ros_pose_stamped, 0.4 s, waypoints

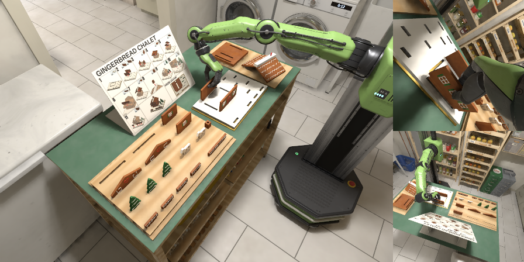R 360 -625 81, 35 5 -93, -20 98 -2, 2, tips 15 35 125, 19 53 126, 4 52 124, -12 50 120. Base. Camera 1078 -124 836, -48 -39 -78, -63 78 -1
pose: {position: {x: 0.3595, y: -0.6251, z: 0.0812}, orientation: {x: -0.101, y: 0.978, z: 0.008, w: 0.180}}
gripper: {position: 0.0025}
thumb: {thumb_x: 0.0149, thumb_y: 0.0348, thumb_z: 0.1245}
index: {index_x: 0.0191, index_y: 0.0526, index_z: 0.1262}
middle: {middle_x: 0.0044, middle_y: 0.0519, middle_z: 0.1242}
ring: {ring_x: -0.0123, ring_y: 0.0495, ring_z: 0.1205}
base: {forward: 0.0000, left: 0.0000, turn_left: 0.000}

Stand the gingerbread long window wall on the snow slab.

pose: {position: {x: 0.3595, y: -0.6251, z: 0.0792}, orientation: {x: -0.101, y: 0.978, z: 0.007, w: 0.181}}
gripper: {position: 0.0000}
thumb: {thumb_x: 0.0159, thumb_y: 0.0550, thumb_z: 0.1174}
index: {index_x: 0.0194, index_y: 0.0363, index_z: 0.1194}
middle: {middle_x: 0.0049, middle_y: 0.0487, middle_z: 0.1229}
ring: {ring_x: -0.0119, ring_y: 0.0468, ring_z: 0.1189}
base: {forward: 0.0004, left: 0.0000, turn_left: 0.000}
